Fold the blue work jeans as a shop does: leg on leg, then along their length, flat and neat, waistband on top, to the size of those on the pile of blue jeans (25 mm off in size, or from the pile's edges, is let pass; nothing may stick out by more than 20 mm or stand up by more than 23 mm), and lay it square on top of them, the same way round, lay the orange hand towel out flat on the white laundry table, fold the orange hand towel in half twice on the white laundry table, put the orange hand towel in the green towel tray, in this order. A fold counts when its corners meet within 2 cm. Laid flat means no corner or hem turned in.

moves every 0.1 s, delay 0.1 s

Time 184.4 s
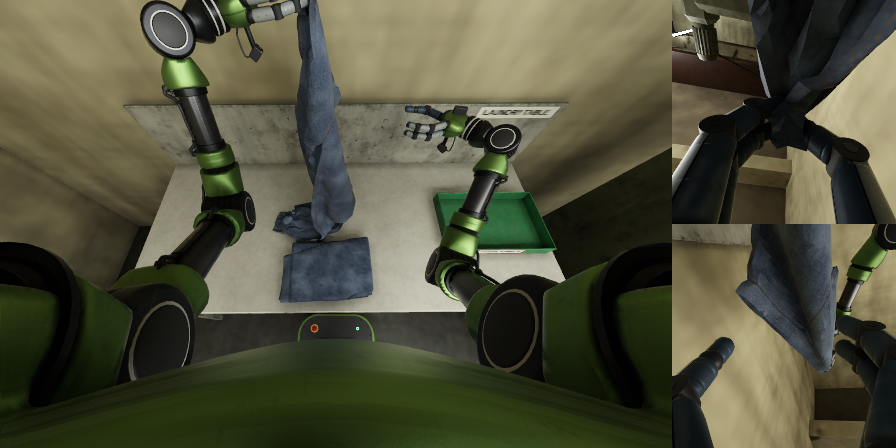C563 R550604386402500519482483403090t500446646i512553647m488553646e569640287 L482537383599484499502509600000t500505646i512493647m488493648e431617318 E500563

hold
hold
hold
hold
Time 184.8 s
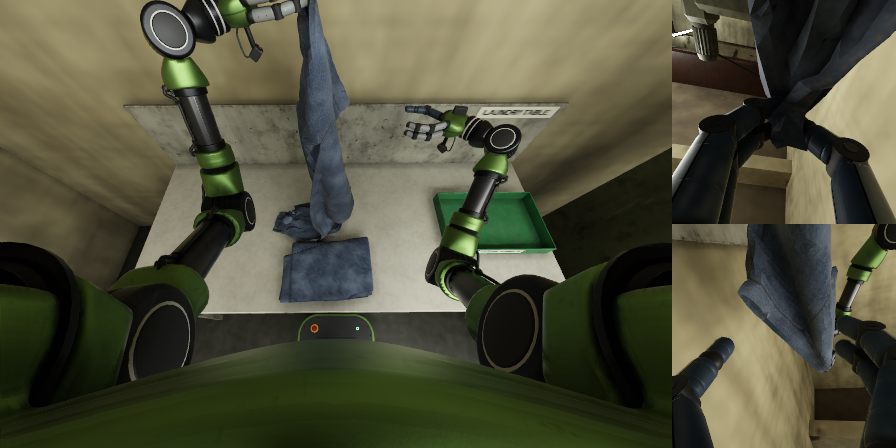C563 R550604386402500519482483403090t500446646i512553647m488553646e569640287 L482537383599484499502509600000t500505646i512493647m488493648e431617318 E500563

hold
hold
hold
hold
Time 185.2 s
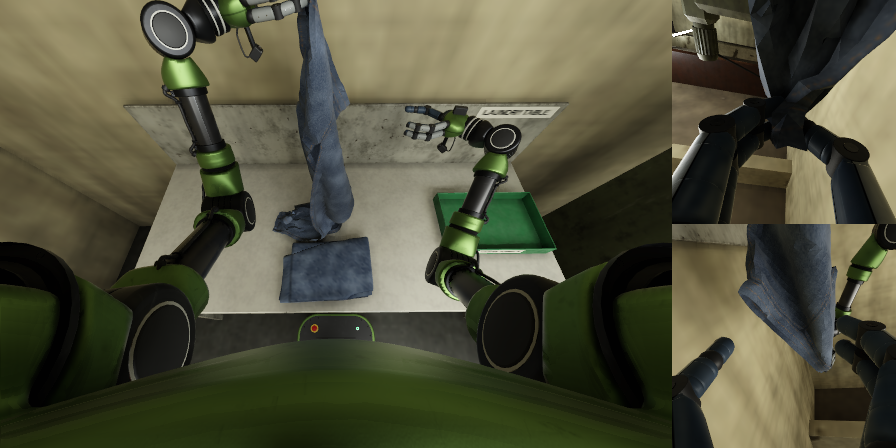C563 R550604386402500519482483403090t500446646i512553647m488553646e569640287 L482537383599484499502509600000t500505646i512493647m488493648e431617318 E500563

hold
hold
hold
hold
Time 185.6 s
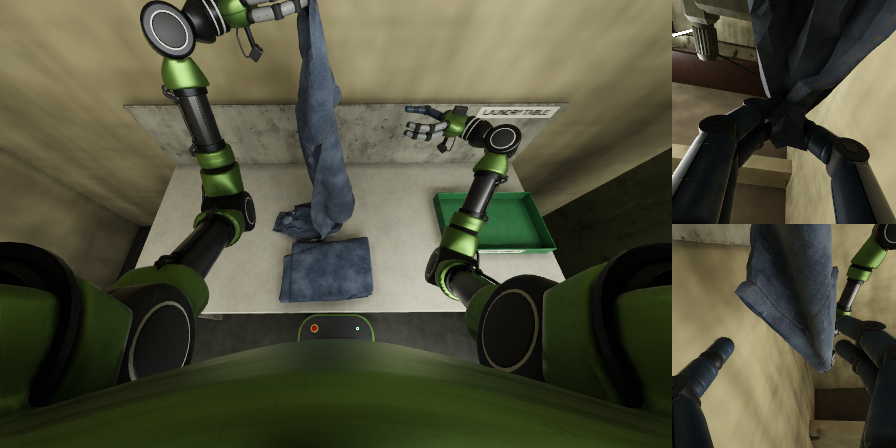C563 R550604386402500519482483403090t500446646i512553647m488553646e569640287 L482537383599484499502509600000t500505646i512493647m488493648e431617318 E500563

hold
hold
hold
hold
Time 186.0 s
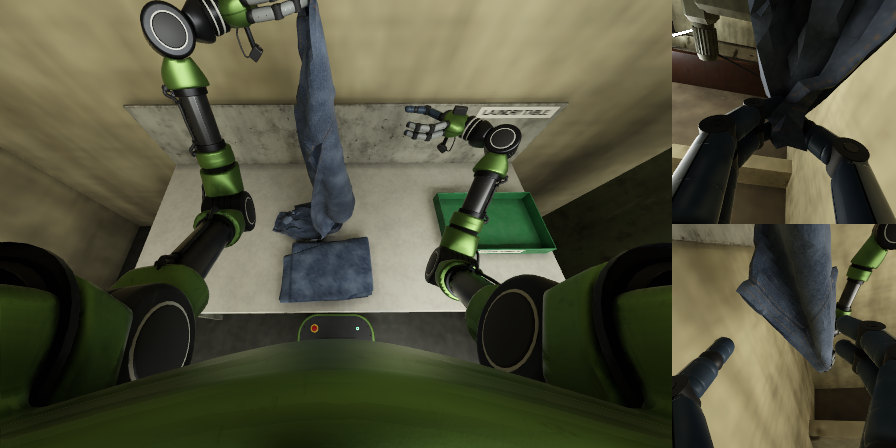C563 R550604386402500519482483403090t500446646i512553647m488553646e569640287 L482537383599484499502509600000t500505646i512493647m488493648e431617318 E500563

hold
hold
hold
R500497498t500504500i500495500m500495500 L500496497500501499500
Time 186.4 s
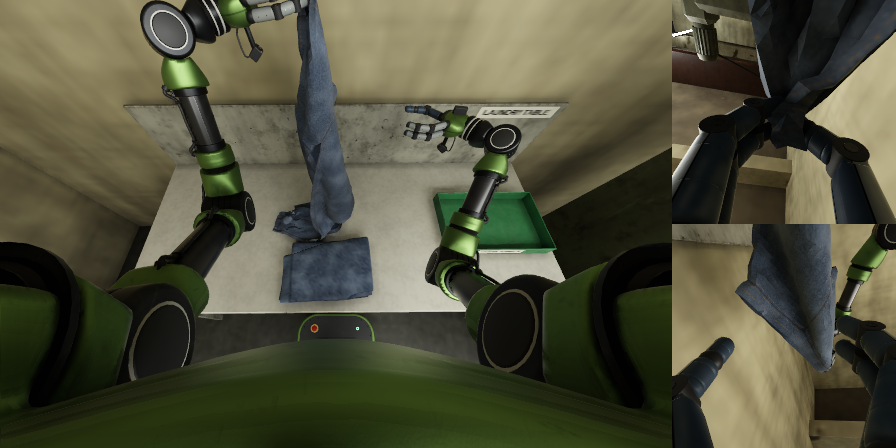C563 R550604386402500519482483403090t500446646i512553647m488553646e569640287 L482537383599484499502509600000t500505646i512493647m488493648e431617318 E500563

R500496498 L500493497500503499500
R500493498500499501500i500495500m500495500 L500489496500505498500
R501491499500498501500t500504500i500496500m500496500 L500486495500507498500
R501488500501497501500t500499500i500499500m500499500 L500483495499510497500
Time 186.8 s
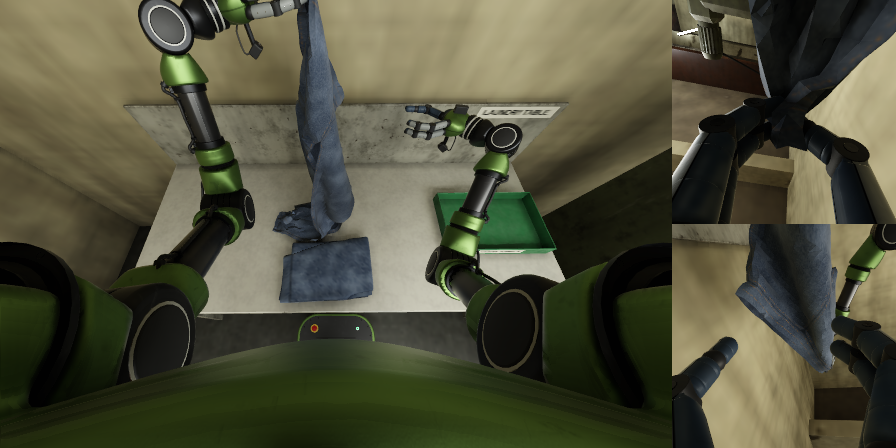C563 R550603386402499518482483403082t500450646i512548647m488548646e570639288 L482536382599483496506509599000t500505646i512493647m488493648e431616319 E500563

R501486501501497501500t500505500i500495500m500495500 L500479494499512496500
R501485501501497501500t500502500i500499500m500498500 L501478494499513496500
R501484500501497501500t500505500i500496500m500496500 L501477493499513496500
R501484500501497501500t500501500i500501500m500501500 L501477493499513496500
